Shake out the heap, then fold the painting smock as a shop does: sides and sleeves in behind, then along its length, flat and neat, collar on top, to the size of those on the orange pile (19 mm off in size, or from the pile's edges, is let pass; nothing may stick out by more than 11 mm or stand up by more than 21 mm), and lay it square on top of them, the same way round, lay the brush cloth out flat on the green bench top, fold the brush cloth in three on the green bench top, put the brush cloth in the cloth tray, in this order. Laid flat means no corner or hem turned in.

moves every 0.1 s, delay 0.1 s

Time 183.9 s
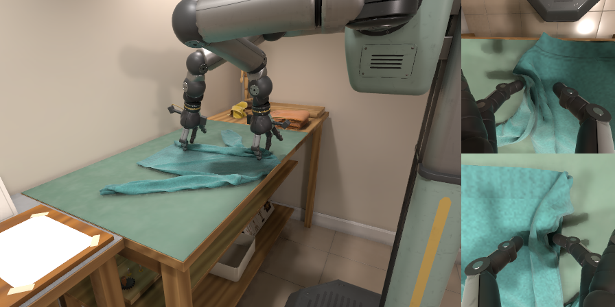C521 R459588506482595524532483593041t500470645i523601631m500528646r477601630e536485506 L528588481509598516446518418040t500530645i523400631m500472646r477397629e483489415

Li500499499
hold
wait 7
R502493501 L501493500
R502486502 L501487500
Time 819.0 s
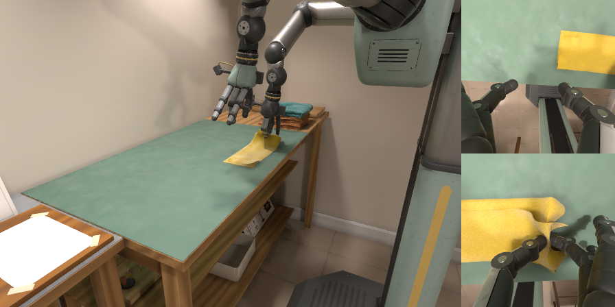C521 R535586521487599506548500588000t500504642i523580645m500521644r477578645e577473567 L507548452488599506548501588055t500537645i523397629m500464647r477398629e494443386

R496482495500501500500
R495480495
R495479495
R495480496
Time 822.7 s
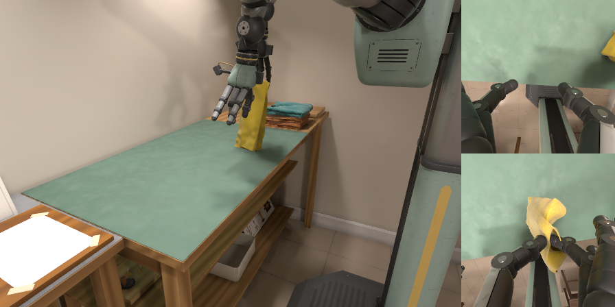C521 R520531517489599508558500581000t500504642i523580645m500521644r477578645e581435556 L507548452488599506548501588055t500537645i523397629m500464647r477398629e494443386

R496481503500503500500
R494484508500507500500
R494487514500511500500e503491494
R494489516500513501500e505487492
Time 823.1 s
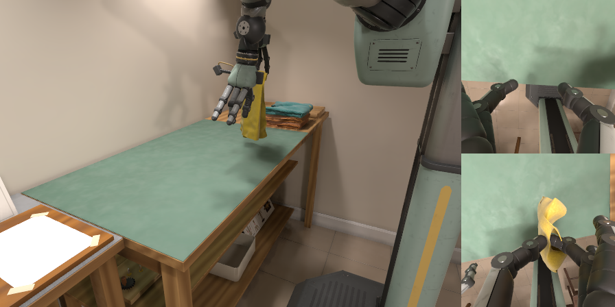C521 R518523518489599509563500577000t500504642i523580645m500521644r477578645e583431554 L507548452488599506548500588055t500537645i523397629m500464647r477398629e494443386

R494489515500513501500
R494490514500513501500
R493491515500514500500
R493490515499514500500
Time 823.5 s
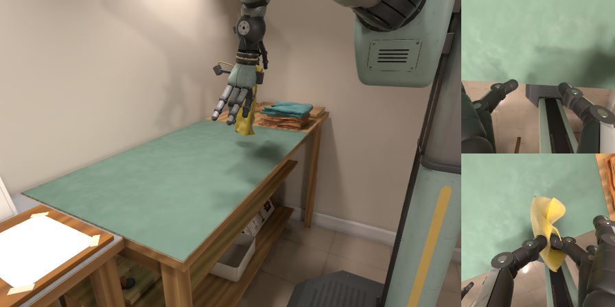C521 R515518525490599511577501564000t500504642i523580645m500521644r477578645e585427552 L507548451488599506548500588055t500537645i523397629m500464647r477398629e494443386

R493490514499513501500e499494494
R494490515500513501500e500490490
R494489515500513501500
R494489515500514500500
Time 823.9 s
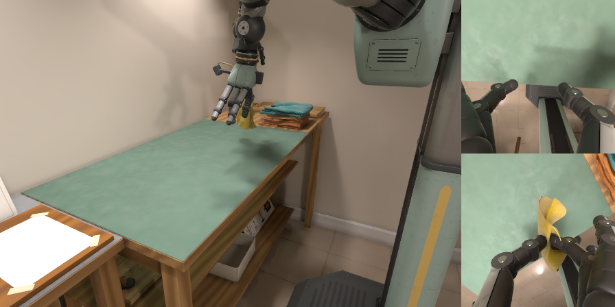C521 R511514532492599511589502546000t500504642i523580645m500521644r477578645e585425550 L506548452488599506548501588055t500537645i523397629m500464647r477398629e494443386

R493490516500514500500
R493490516500513501500
R494490516500513501500e496495491
R495492517501513501500e497493489
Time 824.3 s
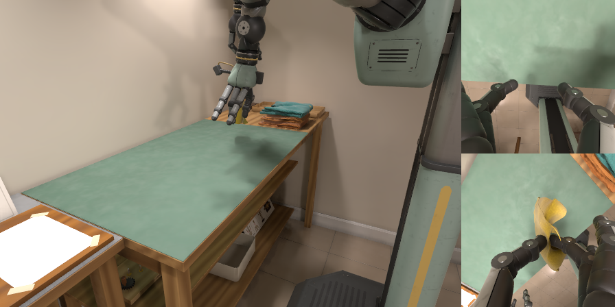C521 R508510539494599512596502527000t500504642i523580645m500521644r477578645e583425549 L506548452488599506548500588055t500537645i523397629m500464647r477398629e494443386

R497494518501513502500
R498497520500513503500
R498498521500513502500
R498498521501512502500
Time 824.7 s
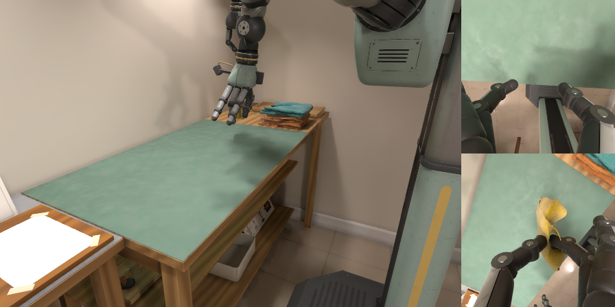C521 R506508547494599514600505507000t500504642i523580645m500521644r477578645e583423547 L507548451488599506548500588055t500537645i523397629m500464647r477398629e494443386

R497498520501512502500
R497497519501513503500
R497496519501513503500
R497496520501512502500
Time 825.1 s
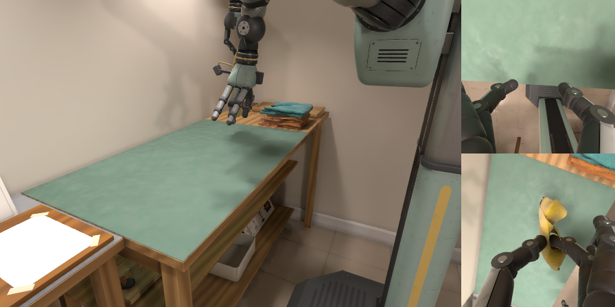C521 R504507556494599516599508487000t500504642i523580645m500521644r477578645e583425548 L507548452488599506548500588055t500537645i523397629m500464647r477398629e494443386

R497497521500513502500
R497497520500513502500
R497497521501513503500
R497497520501512503500
